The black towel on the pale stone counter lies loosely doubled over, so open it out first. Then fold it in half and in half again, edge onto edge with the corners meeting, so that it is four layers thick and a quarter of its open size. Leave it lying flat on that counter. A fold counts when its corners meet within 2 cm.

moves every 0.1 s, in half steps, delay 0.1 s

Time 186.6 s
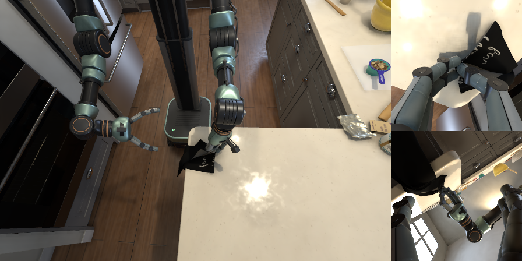C562 R447643328590542514509452587126t500425645i512574647m488574647e395598397 L507659313486599495418486445000t500509645i512498648m488497646e516604396

R432486493485504506500 L514496501500498500500
R435486498488502507500 L514498501
R435484503486500508500 L514498501500498500500
R437482506486500508500 L514498501
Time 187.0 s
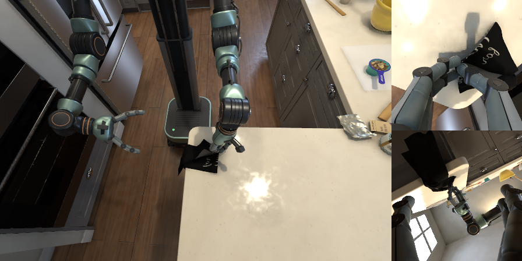C562 R432641326588548507513462591126t500425645i512574647m488574647e388601401 L510659313486599495419485444000t500509645i512498648m488497646e519604396

R436480509485500511500 L515498503
R437478511485500511500 L516498504497498499500
R436478509485498511500 L518498503
R437478511485498511500 L516498500500498500500
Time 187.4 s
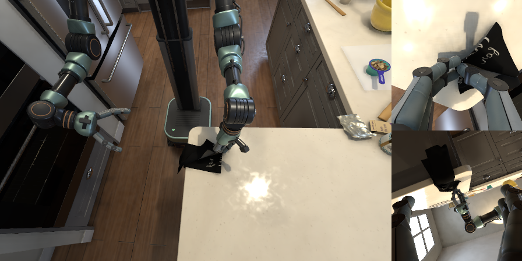C562 R418637327584555501516474595126t500425645i512574647m488574647e380604406 L513659313486599494419485443000t500509645i512498648m488497646e521604397

R440474516486496512500 L516498500
R443474521486494515500 L514498501500498500500
R447474524486494515500 L513498502
R453476527489496513500 L513498502
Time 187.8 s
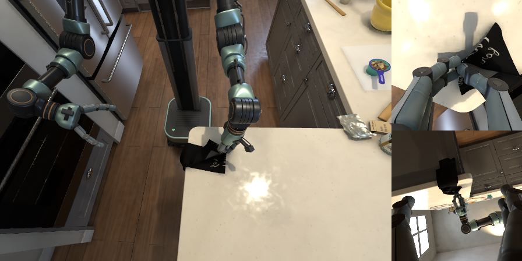C562 R405633329579562497516484597126t500425645i512574647m488574647e371605410 L517659313486599494420485442000t500509645i512498648m488497646e523603396

R463480524492496509500 L511498503
R473484518492496507500 L509498504
R487492510496498505500 L504498502500498500500
R496496505
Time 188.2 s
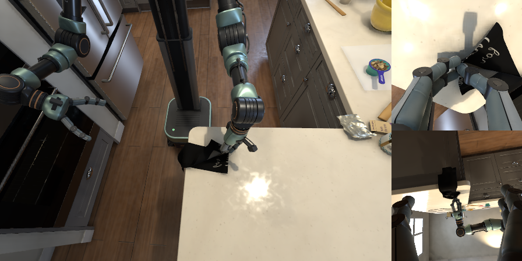C562 R395628334572569494513495599126t500425645i512574647m488574647e365605415 L519659313486599494420485442000t500509645i512498648m488497646e525603396

hold
hold
hold
hold
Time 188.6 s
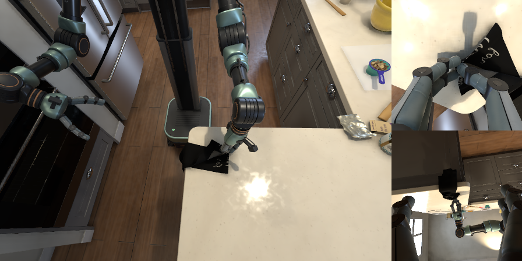C562 R395628334572570494513495599126t500425645i512574647m488574647e364605415 L519659312486599494421485441000t500509645i512498648m488497646e525603396

R503498501
hold
hold
hold
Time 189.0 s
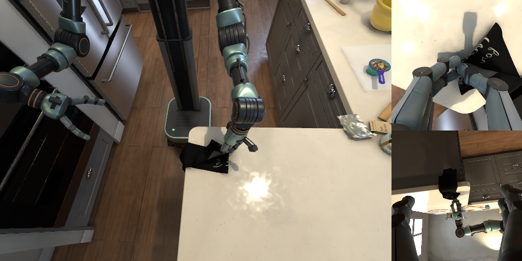C562 R395628334572569494513495599126t500425645i512574647m488574647e365605415 L519659313486599494421485441000t500509645i512498648m488497646e525603396

hold
hold
hold
hold
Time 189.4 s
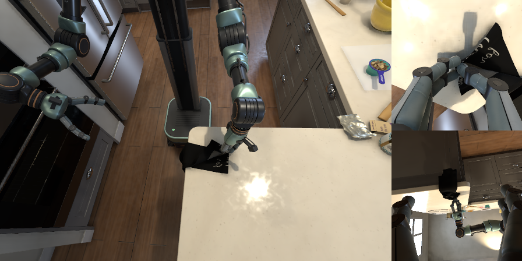C562 R395628334572570494513495599126t500425645i512574647m488574647e365605415 L519659313486599494421485441000t500509645i512498648m488497646e525603396

hold
hold
hold
hold
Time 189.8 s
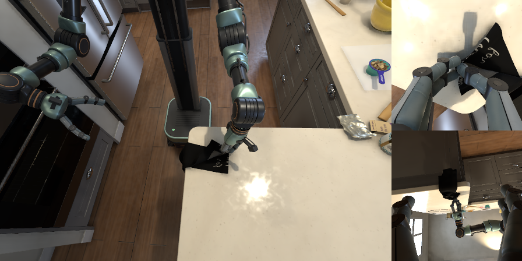C562 R395628334572570494513495599126t500425645i512574647m488574647e365605415 L519659313486599494421485441000t500509645i512498648m488497646e525603396

hold
hold
hold
L510498501
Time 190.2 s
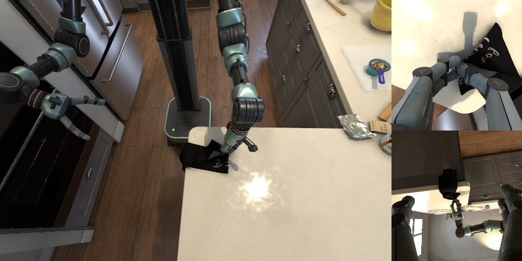C562 R395628334572570494513495599126t500425645i512574647m488574647e365605415 L519659313486599494421485441000t500509645i512498648m488497646e525603396

L519498501499502498500
L530498499
L537498500498502497500
L542498501
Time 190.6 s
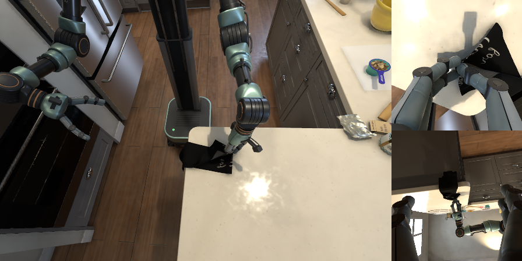C562 R395628334572569494513495599126t500425645i512574647m488574647e365605415 L524659312487599493420486442000t500509645i512498648m488497646e527602396

L544498500498502497500
L545498498498504497500
L543498499498504497500
L546498499498502497500
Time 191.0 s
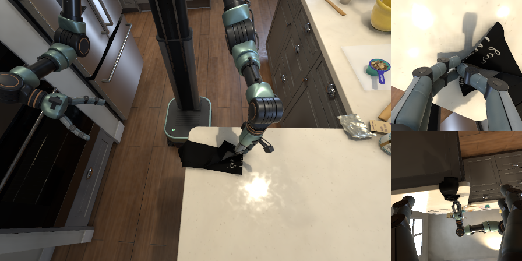C562 R395628334572570494513495599126t500425645i512574647m488574647e365605415 L534659311489599492418487444000t500509645i512498648m488497646e531601395

L543498499498502497500
L543498499498502497500
L544500500498502497500
L544500500497504495500
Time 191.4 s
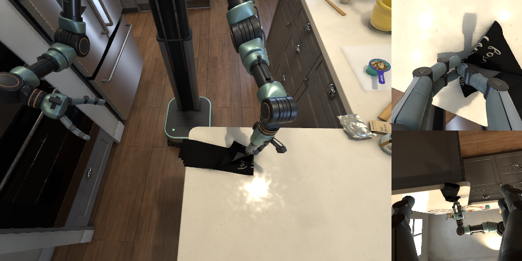C562 R395628334572570494513495599126t500425645i512574647m488574647e365605415 L543660310492599491417488446000t500509645i512498648m488497646e536598395

L544500500
L546500499497504495500
L543500499495506496500
L544502500494508494500
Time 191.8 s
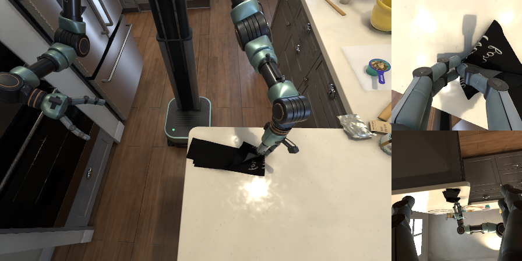C562 R395628334572570494513495599126t500425645i512574647m488574647e365605415 L553660309495599490415490449000t500509645i512498648m488497646e540596394

L544504500494508494500
L539506501495508496500
L536506498495508496500
L527506499495506496500
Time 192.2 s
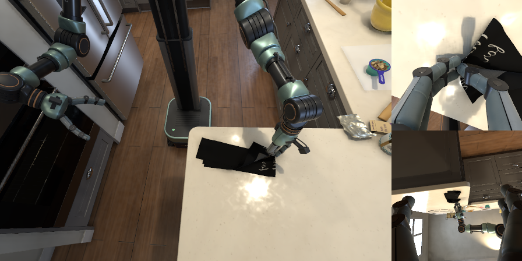C562 R395628334572570494513495599126t500425645i512574647m488574647e365605415 L563662309497599486412491454000t500509645i512498648m488497646e544594394

L521502500498504497500
L511500503499502498500
hold
hold
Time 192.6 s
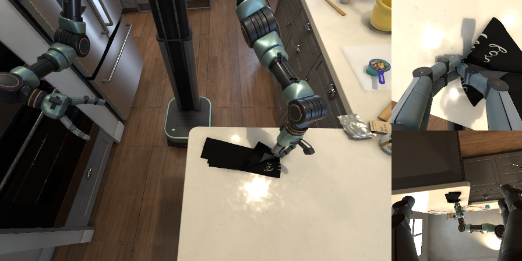C562 R395628334572570494513495599126t500425645i512574647m488574647e365605415 L567663308498599485410492457000t500509645i512498648m488497646e545592393

L499496503
hold
Li500507497
Lt500499498i500500498m500498499
L498496504t500510500i500487500m500486501
Lt500517500i500478499m500479501
L499494503t500518501i500478500m500481501
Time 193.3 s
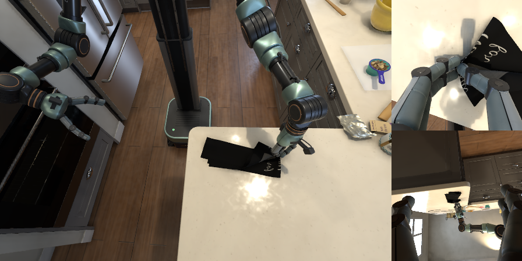C562 R395628334572570494513495599126t500425645i512574647m488574647e365605415 L567663308499599485410492457000t500510645i512496647m488494646e545592393

Lt500511500m500488500
L499494503t500504500i500493500
L500492504
L500490504
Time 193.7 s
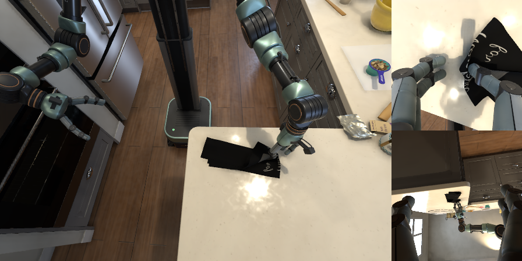C562 R395628334572570494513495599126t500425645i512574647m488574647e365605415 L567662308499599485410492457034t500527645i512475647m488476647e545592393

L499484503
L499480503
L499474503
L498474504
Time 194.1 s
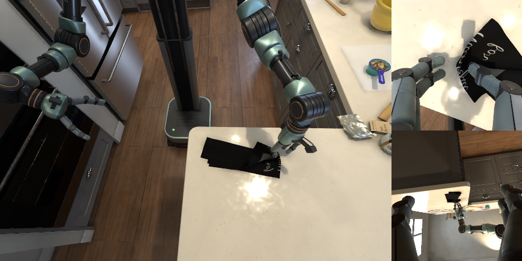C562 R395628334572570494513495599126t500425645i512574647m488574647e365605415 L567659308499599485410492457035t500527645i512474647m488475646e546593394

L498482504
hold
hold
hold
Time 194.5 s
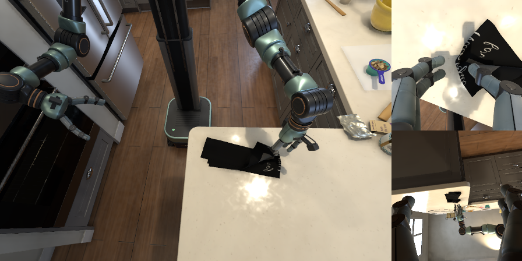C562 R395628334572570494513495599126t500425645i512574647m488574647e365605415 L567656308499599485410492457035t500527645i512474647m488475646e547593395

L498486504497504499500t500504500i500496500m500495500
L495474507496508498500t500505500i500495500
L490462510494514497500
L484454512492518498500
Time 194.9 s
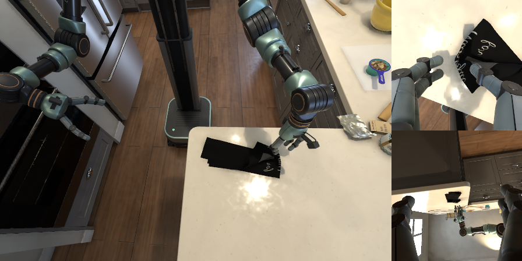C562 R395628334572570494513495599126t500425645i512574647m488574647e365605415 L566653309499598483408492461042t500530646i512471647m488471647e548594397

L478454515494518497500m500499500
L473456518493518495500
L467460519491520496500
L459462521491520496500
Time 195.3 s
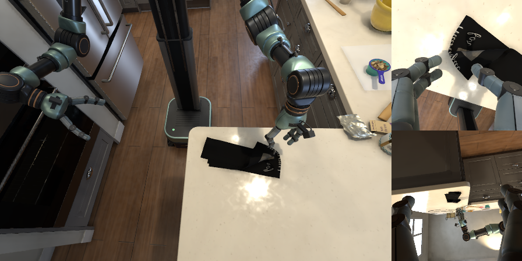C562 R395628334572570494513495599126t500425645i512574647m488574647e365605415 L561643312500597477403494475045t500532646i512469647m488470647e551597403

L454466520491520496500
L449470520491520496500
L442474519491518496500
L433476520490520494500
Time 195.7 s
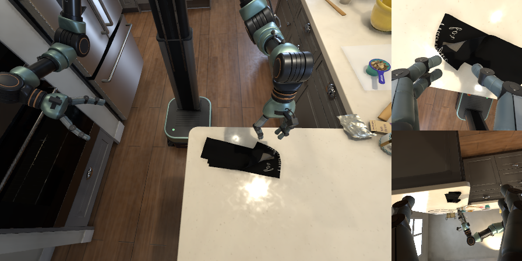C562 R395628334572570494513495599126t500425645i512574647m488574647e365605415 L550636316499595469401496490045t500532646i512469647m488470647e552601410

L433480520493518495500
L437486520494516497500
L450492517494514497500
L462494515496510498500
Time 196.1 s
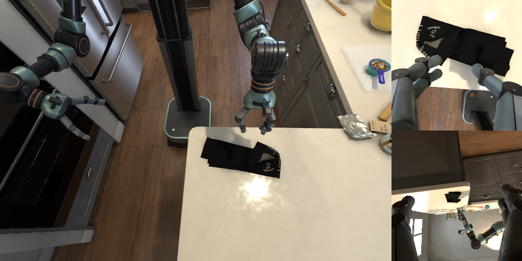C562 R395628334572570494513495599126t500425645i512574647m488574647e365605415 L536633319498593464400499504045t500532646i512469647m488470647e546607414

L480496509497504499500
L495498503
hold
hold
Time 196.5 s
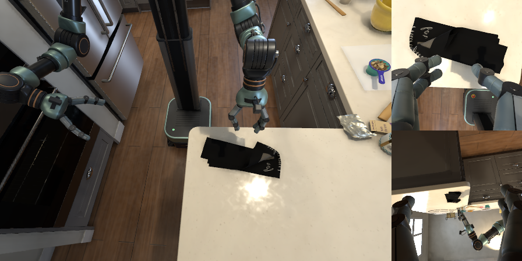C562 R395628334572570494513495599126t500425645i512574647m488574647e365605415 L533632321498593462400500507045t500532646i512469647m488470647e543609416

L503502501503496501500i500501500
L505504501504490502500t500496499i500504499m500503499
L510508501505484504500t500498500i500503500m500502500
L514512501505478504500t500495499i500504499m500504499
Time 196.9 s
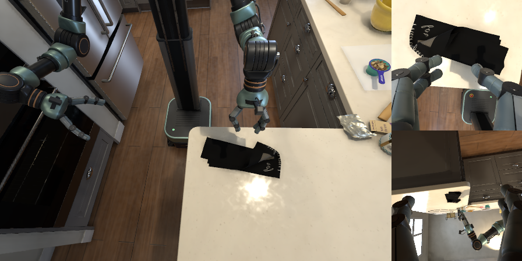C562 R395628334572570494513495599126t500425645i512574647m488574647e365605415 L533633320498593464400499501042t500530645i512471646m488471646e543609415

L517514502507476505500t500500501i500500501m500501500
L517516502507474505500
L517516502507472505500m500499501
L515516503507474505500
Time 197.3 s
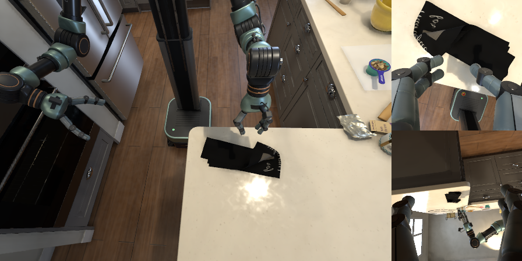C562 R395628334572570494513495599126t500425645i512574647m488574647e365605415 L537637320501595469402495482040t500529646i512472647m488473646e543608414

L515514503507474505500i500500499
L515514503507474505500
L517516502507474505500
L518516503506474506500
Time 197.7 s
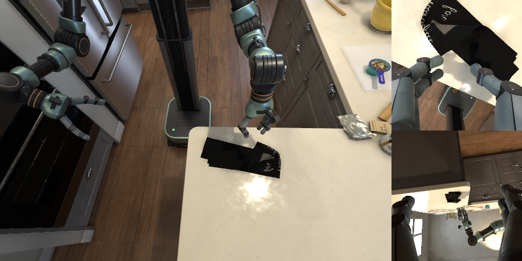C562 R395628334572570494513495599126t500425645i512574647m488574647e365605415 L540640320503597475407493465041t500530646i512472647m488472647e542607411

L518516503506474506500
L519516501507472505500
L519516501507472505500
L517516502507474505500
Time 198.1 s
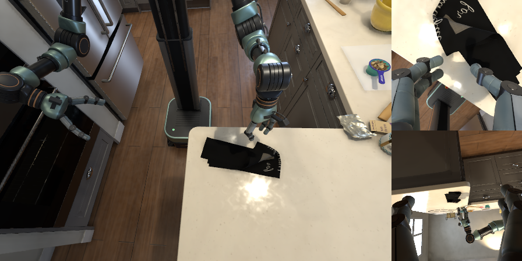C562 R395628334572570494513495599126t500425645i512574647m488574647e365605415 L545645320503598482418492443041t500530646i512472646m488472647e543606409

L518516503507474505500
L517514502507474505500
L517514502507474505500
L517514502507474505500
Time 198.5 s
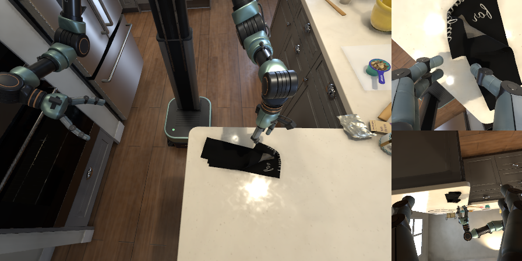C562 R395628334572570494513495599126t500425645i512574647m488574647e365605415 L549649321502599488431493428041t500530646i512472646m488472647e543604407

L516512500506474506500
L514512501506478506500
L513510502505482504500
L508506502504488502500
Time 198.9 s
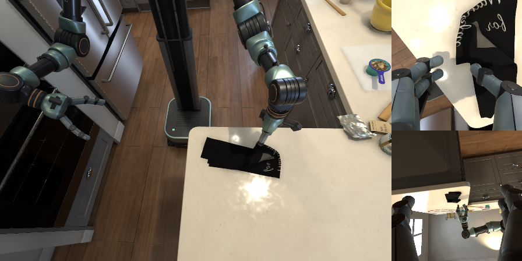C562 R395628334572570494513495599126t500425645i512574647m488574647e365605415 L552652320500600493444494417041t500530646i512472646m488472647e544602404

L502502503503494501500
hold
hold
hold
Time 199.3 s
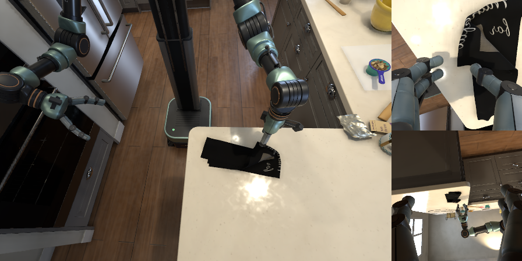C562 R395628334572570494513495599126t500425645i512574647m488574647e365605415 L553653321499600495450495414041t500530646i512472646m488472647e544601402

L499500503
R501498502 L500506504
L500510504
L500510504
L502510503
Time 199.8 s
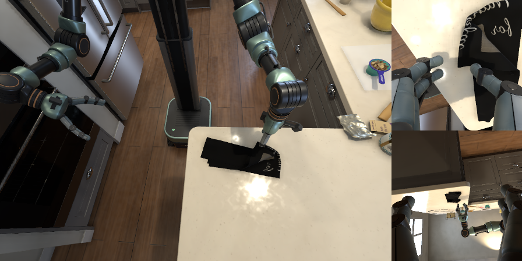C562 R395628334572570494513495599126t500425645i512574647m488574647e365605415 L553655321499600495449495414041t500530646i512472646m488472647e544601403

L502508503
L499508503
L500510504
L500510504
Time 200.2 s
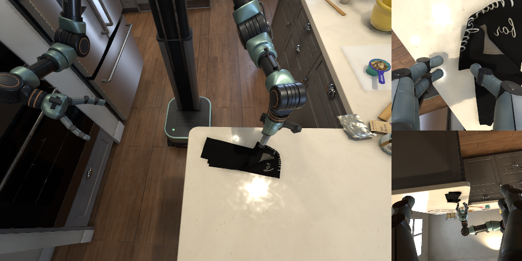C562 R395628334572570494513495599126t500425645i512574647m488574647e365605415 L553657321499600495449495414041t500530646i512472646m488472647e544602403

L500508504
L499508503
L501508502
L499506503
